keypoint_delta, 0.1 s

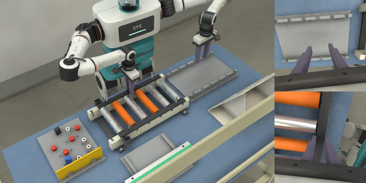R -66 1174 1088, 0 100 0, -56 1 83, 24. L 326 1089 1239, 0 100 0, -79 0 -62, 52. Base. Camera 1248, -2 74 68, 100 2 0

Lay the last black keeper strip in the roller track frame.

R500501500508500488492500512 L500500500504500503497500497 B500500500
